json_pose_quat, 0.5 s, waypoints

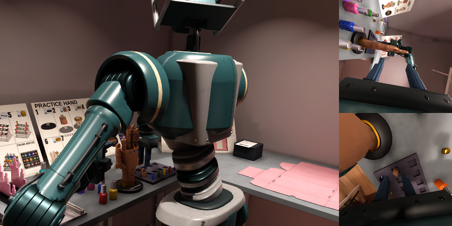R 373 -231 70, 0 0 -100, 98 -19 0, 30. L 291 43 182, 38 -93 0, 0 0 100, 56. Base. Camera -479 772 527, 58 -79 -18, -79 -60 7
{"right": {"position": [0.373, -0.231, 0.070], "rotation": [0.000, 0.771, 0.637, -0.001], "gripper": 0.030}, "left": {"position": [0.291, 0.043, 0.182], "rotation": [0.693, 0.694, 0.136, 0.136], "gripper": 0.056}, "base": [0.000, 0.000, 0.000]}

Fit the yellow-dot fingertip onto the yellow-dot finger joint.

{"right": {"position": [0.373, -0.231, 0.060], "rotation": [0.000, 0.771, 0.636, 0.000], "gripper": 0.033}, "left": {"position": [0.291, 0.043, 0.183]}}
